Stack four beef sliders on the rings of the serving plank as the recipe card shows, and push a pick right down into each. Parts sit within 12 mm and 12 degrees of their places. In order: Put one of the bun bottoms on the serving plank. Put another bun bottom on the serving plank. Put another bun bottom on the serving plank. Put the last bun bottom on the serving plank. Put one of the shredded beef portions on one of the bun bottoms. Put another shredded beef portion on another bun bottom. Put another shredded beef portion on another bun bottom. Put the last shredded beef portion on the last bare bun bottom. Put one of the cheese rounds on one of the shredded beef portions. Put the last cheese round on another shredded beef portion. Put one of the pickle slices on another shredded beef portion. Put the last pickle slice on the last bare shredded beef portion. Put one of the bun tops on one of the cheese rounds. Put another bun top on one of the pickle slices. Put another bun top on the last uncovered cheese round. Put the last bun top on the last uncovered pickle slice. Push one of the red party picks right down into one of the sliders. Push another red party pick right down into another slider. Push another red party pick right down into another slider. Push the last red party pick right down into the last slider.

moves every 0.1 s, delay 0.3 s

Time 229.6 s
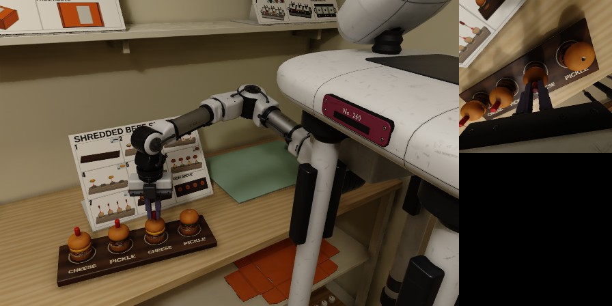C527 R450652445500600500600500507012e519584503

hold
hold
R500501500500500500517
hold
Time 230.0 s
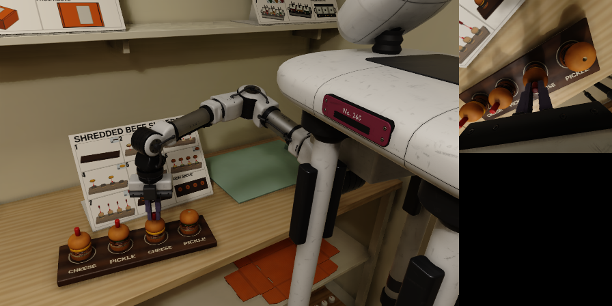C527 R450653444500600500600500507012e519585503

hold
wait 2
R500500500
R500499500
R500492501
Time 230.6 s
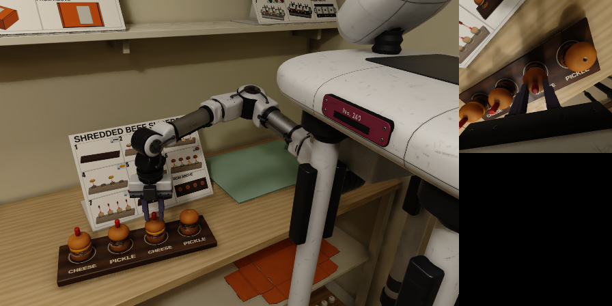C527 R450653444500600500600500507029e519585503

R502483502
R506479507
R511479513
R518483521
R524487528
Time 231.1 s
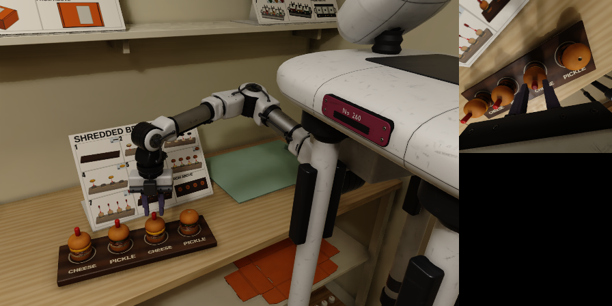C527 R451648445500600500600500508029e519583503

R529491535
R532494539500501499500
R534497541
R535499541500501500504
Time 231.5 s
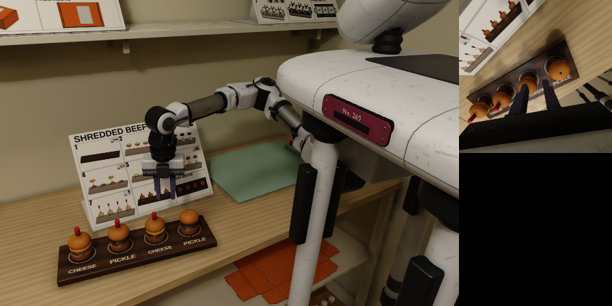C527 R459641456500600500600500507029e530580508

R536500542500501500500
R536500542
R535500542500501499500
R535500542
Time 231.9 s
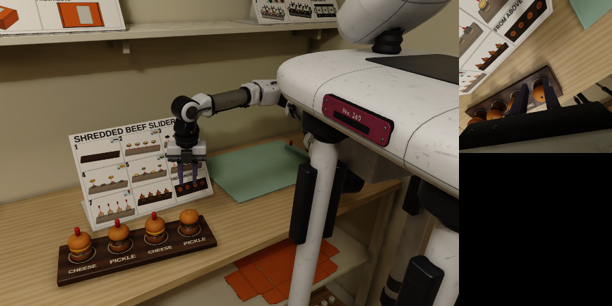C527 R474640474500600500600500506029e551580515

R535500542501501500500
R536500542501502500500
R536500542500502499503
R535500542
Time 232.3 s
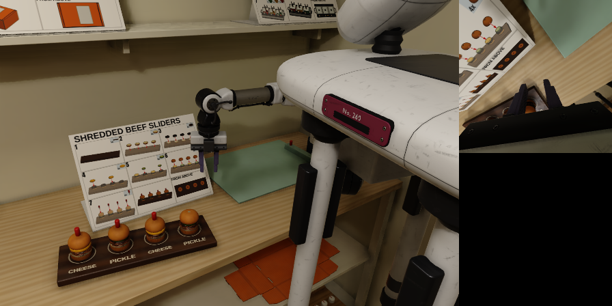C527 R489640493500600499600500505033e573583518

R535501541500501500500
R536501541
R536500542501501500503
R535499542501501499500
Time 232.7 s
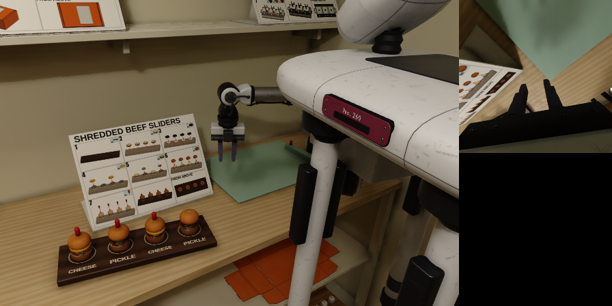C527 R504640512500600499600500503033e592586516

R535500542500501499497
R536501542500501500500
R536500542501502500500
R535500541
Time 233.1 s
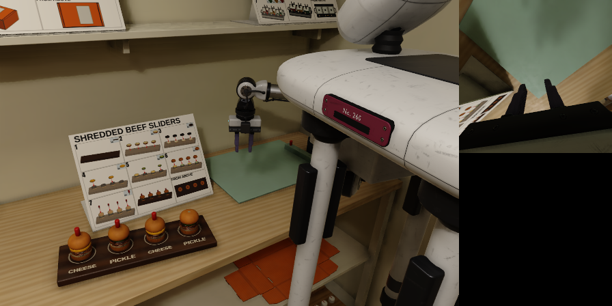C527 R519640530500600499600500501036e606589512

R535500541
R536500542500501499500
R536500542
R535500542501501500500
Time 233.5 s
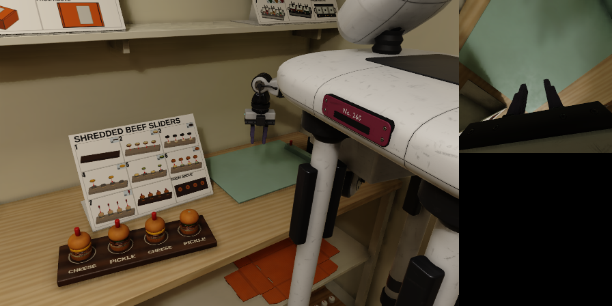C527 R534640549500600499600500500033e613591508

R535500542501501500505
R535500541501501500500
R534501540501501500500
R533503540501501499497
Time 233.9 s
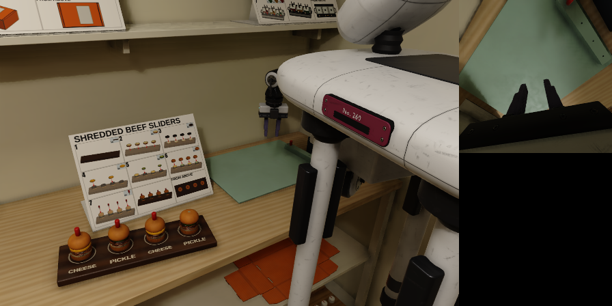C527 R549640568500600499600500498033e615592508

R531506537501501499500
R527509533
R524512529501501500500
R520516525
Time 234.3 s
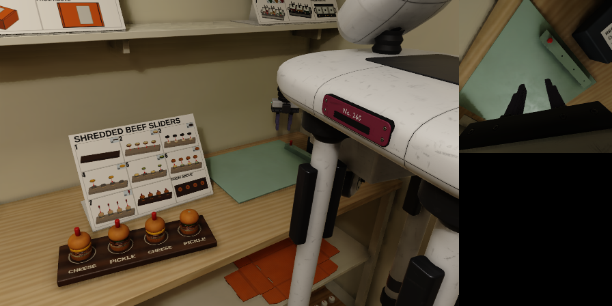C527 R564641586500600499600500497038e612593510

R515522520
R511525515
R506524509
R502521504
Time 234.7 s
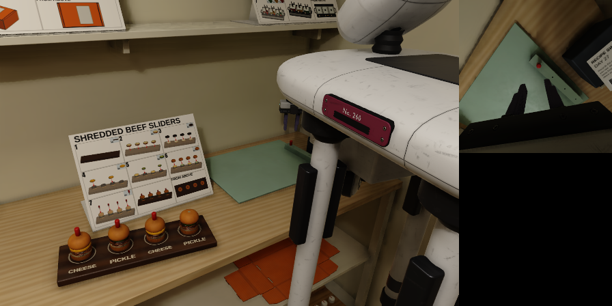C527 R574647598500600499600500495036e605596513

R501512502
R500504501
hold
hold
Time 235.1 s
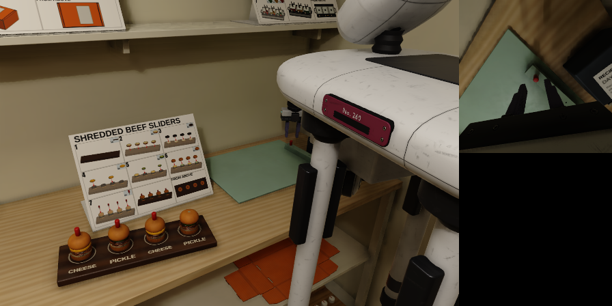C527 R576657602500600500600500496036e602601515

R500506500
R501512501
R501515501
R500513501
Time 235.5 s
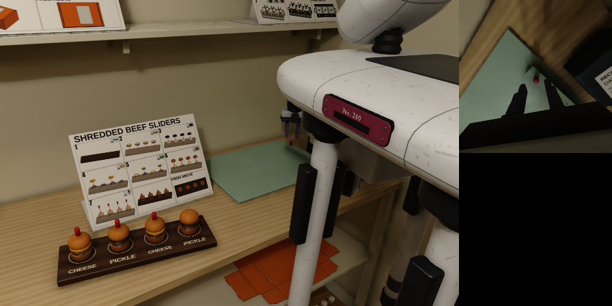C527 R576657602500600500600500496036e602602515

R500511500
R500508500
R500506500
hold
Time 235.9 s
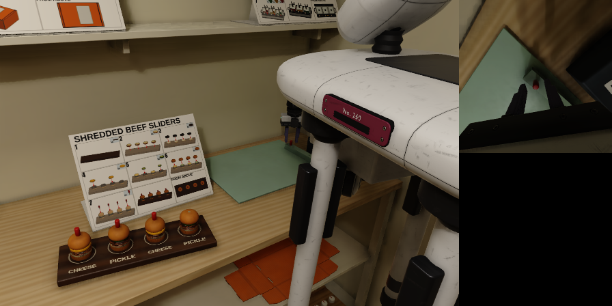C527 R577663602500600500600500496036e602605515

R500501500
R500500500500500500473
hold
R500501500
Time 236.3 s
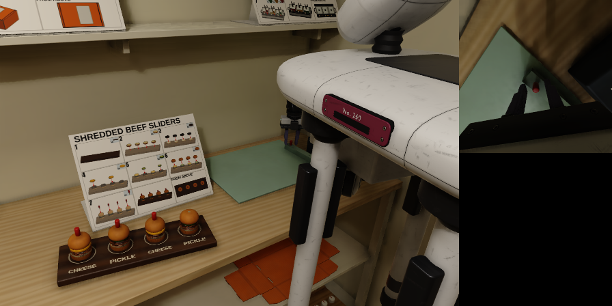C527 R577666602500600500600500496036e602606515

hold
R500500500
hold
hold
R500500500500500500497
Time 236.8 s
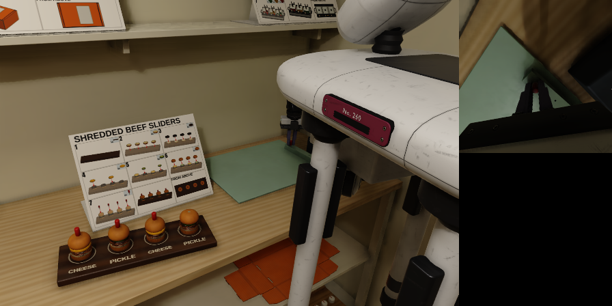C527 R577666602500600500600500496012e602606515

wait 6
R500493500
R500485500
R500474500
R499467499
R497466497
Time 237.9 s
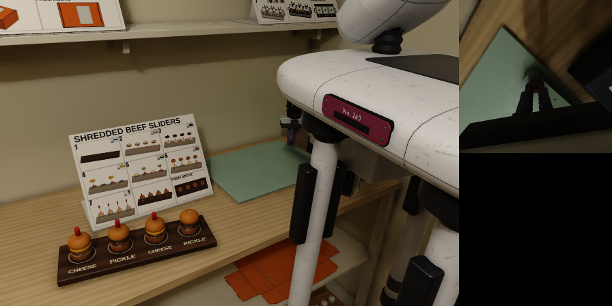C527 R577664602500600500600500496011e602606515

R494469493
R491473487
R487477483
R484480478
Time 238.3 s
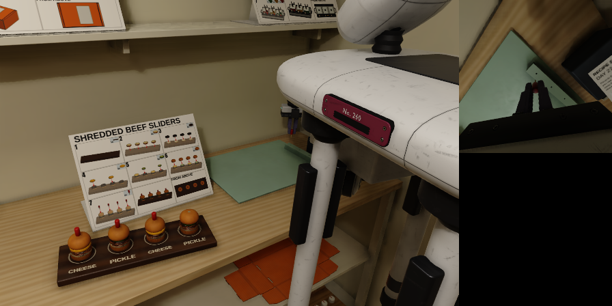C527 R576650601500600500600500495011e602599515

R480484474
R477489469499499500500
R474493465
R471496461500499500500
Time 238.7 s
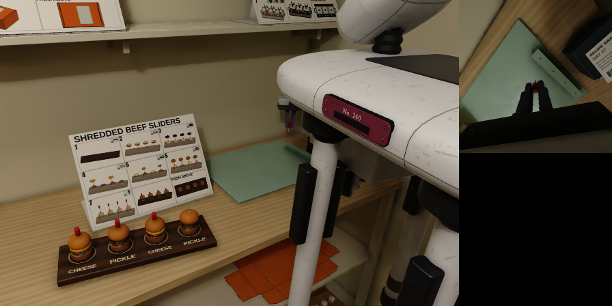C527 R570640593500600500600500495011e607593512

R469498458
R468499457499499501500
R467500457499498501500
R467501457
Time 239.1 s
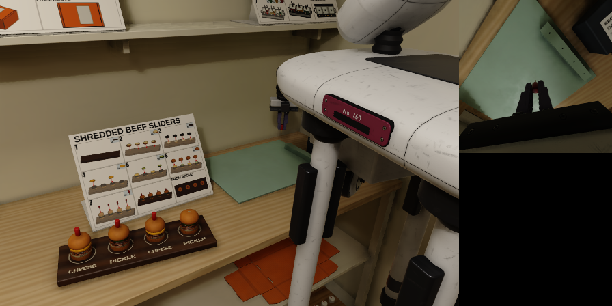C527 R559638576501600501600499497011e615591508

R467501457499499500500
R467500456
R467500456499499501500
R467500457499498501500
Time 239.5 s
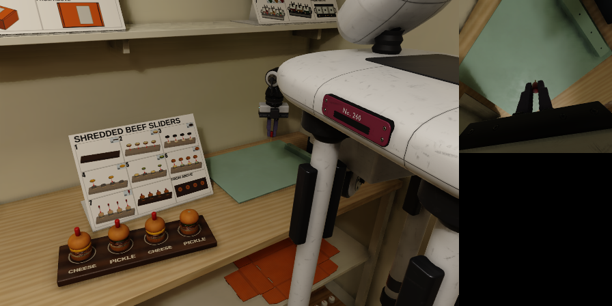C527 R545638557501600501600499499011e618589505

R467500457
R467500456
R467500456499499500500
R468500457499498500500
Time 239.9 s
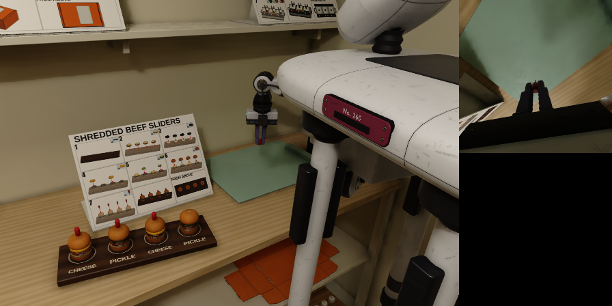C527 R532637537501600500600499501011e616588506

R468501457
R468500456500499501500
R468500456500499501500
R468500457499498500500
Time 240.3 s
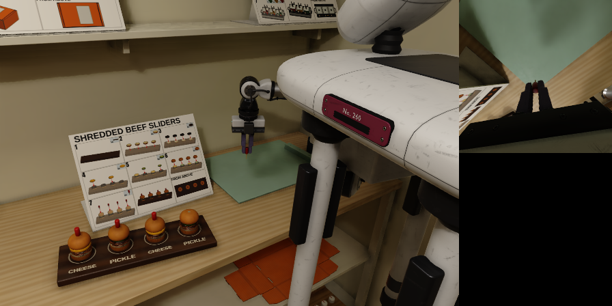C527 R518637518501600500600499502011e609585509

R467500457
R468500457
R468500456500499501500
R468500456
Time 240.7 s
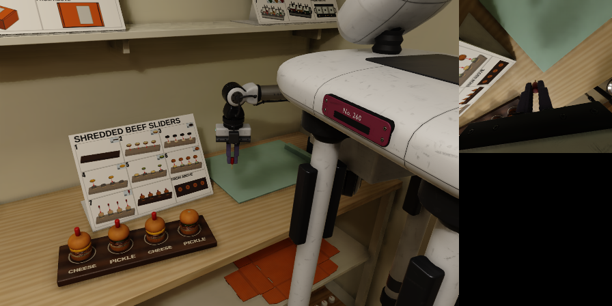C527 R505638498501600500600499504011e595581514

R468500457499499500500
R468501457499499500500e449504503
R469502457e446513502
R470505459500499500500e447509497
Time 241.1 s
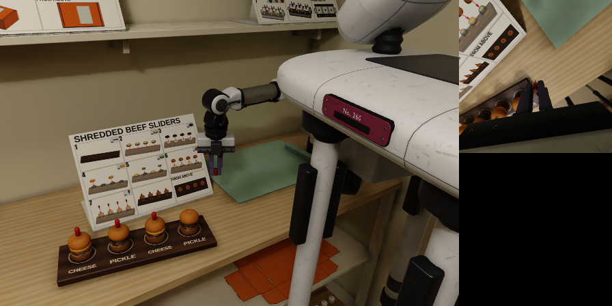C527 R491638479500600500600500505011e576577516

R472507462e453501493
R480510472
R488511484
R495507493499500501500
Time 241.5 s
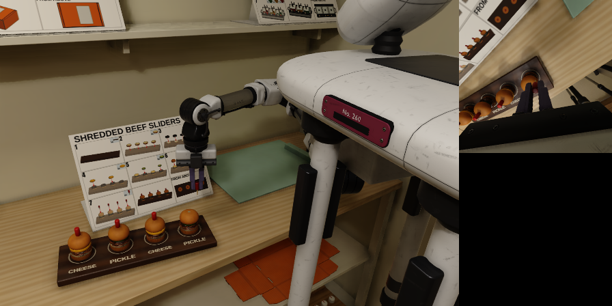C527 R478639460501600500600499507011e552579515

R499502498
hold
hold
hold
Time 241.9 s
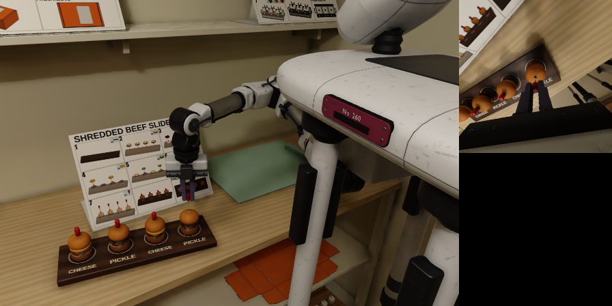C527 R474643454501600500600499507011e542580513

R499502500
R499505499
R500506499
R500505500
R500505500
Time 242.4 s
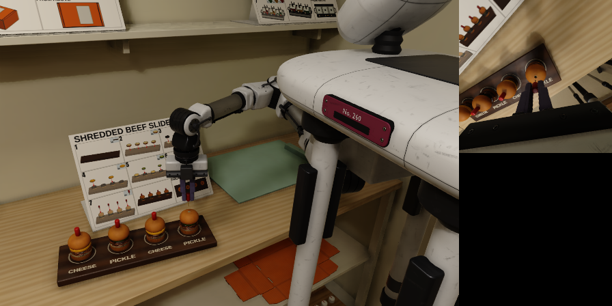C527 R473643454500600500600500507011e542580513

R500506500
R500506500
R500505500
R500505500
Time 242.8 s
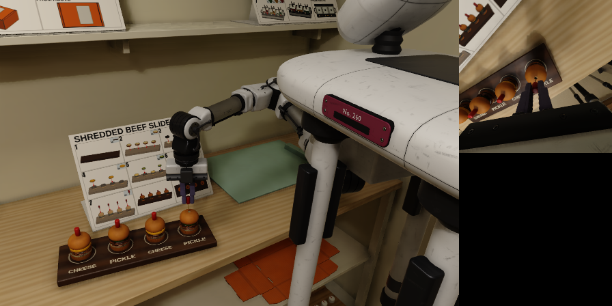C527 R474646453500600500600500507011e541581513

R500505500
R500506500
R500506500
R500505500
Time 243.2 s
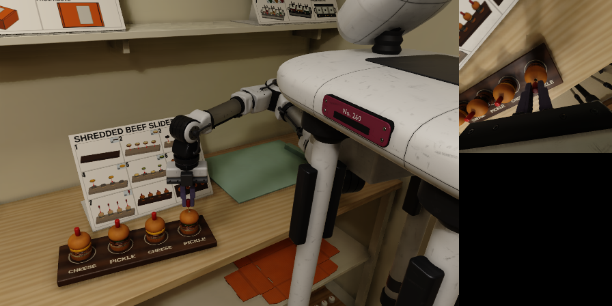C527 R474648453500600500600500507011e541582513

R500505500
R500505500
R500504500
R500503500
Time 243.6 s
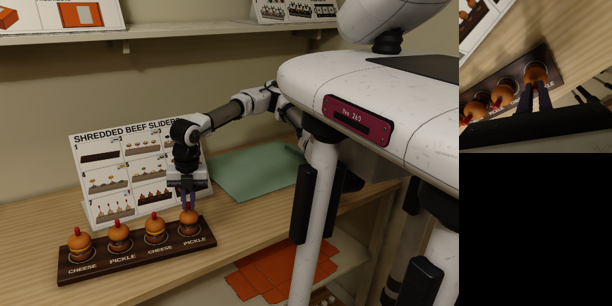C527 R474651454500600500600500507011e541583513

R500503500
R500503500
R500502500
hold
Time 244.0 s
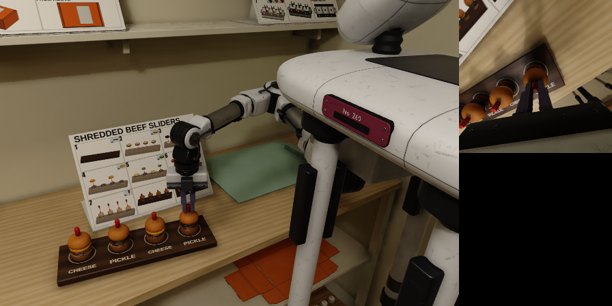C527 R474652454500600500600500507011e540584514

R500501500
hold
hold
R500501500500500500517
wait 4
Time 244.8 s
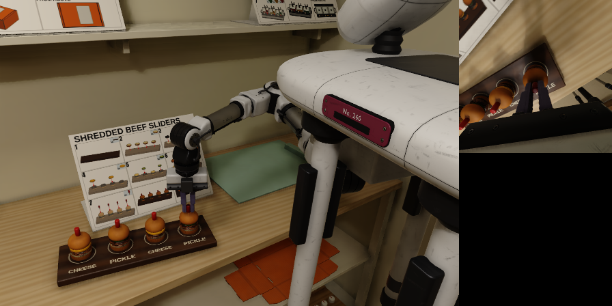C527 R474653454500600500600500507011e540584514

hold
R500495500
R500487500
R500477500
